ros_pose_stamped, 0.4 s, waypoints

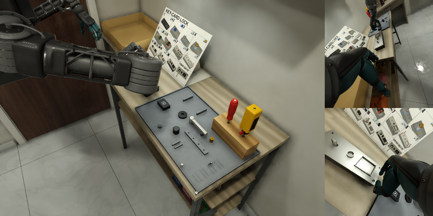R 485 -88 70, -16 -9 -98, 97 16 -18, 9, tips 18 29 107, 18 64 108, 6 43 74, -10 41 66. L 375 397 153, 0 0 -100, -42 91 0, 96, tips 15 12 123, 21 -106 124, 4 -106 125, -13 -107 122. Base. Camera 93 -871 783, 37 60 -71, 85 -53 -1
right_pose: {position: {x: 0.4845, y: -0.0880, z: 0.0704}, orientation: {x: -0.642, y: -0.761, z: 0.087, w: 0.035}}
right_gripper: {position: 0.0094}
right_thumb: {thumb_x: 0.0175, thumb_y: 0.0294, thumb_z: 0.1065}
right_index: {index_x: 0.0177, index_y: 0.0644, index_z: 0.1075}
right_middle: {middle_x: 0.0065, middle_y: 0.0432, middle_z: 0.0738}
right_ring: {ring_x: -0.0099, ring_y: 0.0406, ring_z: 0.0662}
left_pose: {position: {x: 0.3749, y: 0.3965, z: 0.1529}, orientation: {x: 0.217, y: -0.976, z: -0.001, w: 0.000}}
left_gripper: {position: 0.0960}
left_thumb: {thumb_x: 0.0151, thumb_y: 0.0120, thumb_z: 0.1231}
left_index: {index_x: 0.0211, index_y: -0.1057, index_z: 0.1242}
left_middle: {middle_x: 0.0040, middle_y: -0.1062, middle_z: 0.1253}
left_ring: {ring_x: -0.0125, ring_y: -0.1069, ring_z: 0.1215}
base: {forward: 0.0000, left: 0.0000, turn_left: 0.000}

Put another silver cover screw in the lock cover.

right_pose: {position: {x: 0.4533, y: -0.2252, z: 0.0977}, orientation: {x: -0.776, y: -0.626, z: 0.077, w: 0.020}}
right_gripper: {position: 0.0092}
right_thumb: {thumb_x: 0.0176, thumb_y: 0.0285, thumb_z: 0.1074}
right_index: {index_x: 0.0179, index_y: 0.0640, index_z: 0.1074}
right_middle: {middle_x: 0.0065, middle_y: 0.0432, middle_z: 0.0739}
right_ring: {ring_x: -0.0099, ring_y: 0.0406, ring_z: 0.0659}
base: {forward: 0.0002, left: 0.0000, turn_left: 0.000}
